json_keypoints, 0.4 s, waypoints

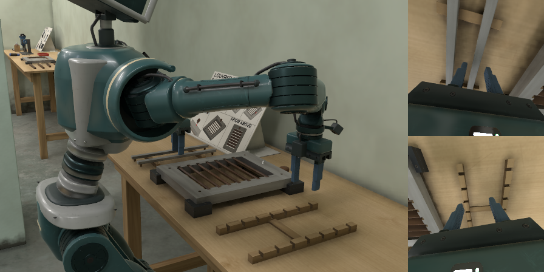R 446 -294 912, 0 0 -100, 14 -99 0, 58. L 348 265 846, 0 0 -100, 0 -100 0, 40. Base. Camera -291 -1083 1344, 46 84 -29, 88 -48 1
{"right": {"points": [445.8, -294.8, 1032.2, 440.3, -255.7, 912.3, 451.6, -332.8, 912.0]}, "left": {"points": [348.6, 264.6, 966.4, 348.0, 234.6, 846.4, 348.2, 294.6, 846.4]}, "base": [0.0, 0.0, 0.000]}

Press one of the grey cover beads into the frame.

{"right": {"points": [445.8, -294.8, 1031.9, 440.3, -255.7, 912.1, 451.6, -332.8, 911.7]}, "left": {"points": [349.8, 265.5, 950.4, 349.7, 235.3, 830.5, 349.9, 295.2, 830.4]}, "base": [-0.1, 0.0, 0.000]}
